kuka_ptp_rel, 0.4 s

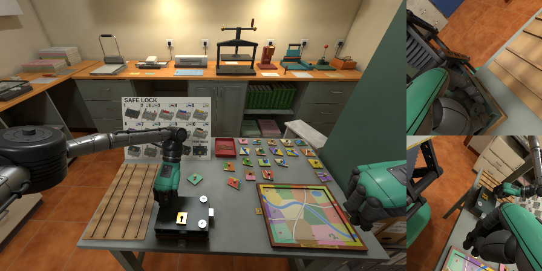R joints 7 55 17 129 105 -105 -48, 296 -260 1082, 0 0 -100, -2 100 0, 0, tips 15 60 117, 22 44 123, 5 41 120, -10 42 59, -21 41 53. L joints 82 27 -104 67 108 -100 -148, 439 178 876, 0 0 -100, 99 -12 0, 13, tips 20 -33 124, 24 -60 125, 5 -62 125, -10 -43 56, -22 -42 51. Torso joints 325. Base. Head 6 34. Camera 110 10 1396, 80 9 -60, 11 -99 -1

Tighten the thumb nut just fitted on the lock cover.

R: PTP_REL {A1 -0.04, A2 -0.01, A3 0.06, A4 0.03, A5 0.01, A6 -0.01, A7 0.00}
L: PTP_REL {A1 0.66, A2 -1.24, A3 -1.06, A4 1.66, A5 -4.00, A6 -1.62, A7 -6.39}
L: GRIP(0.1)
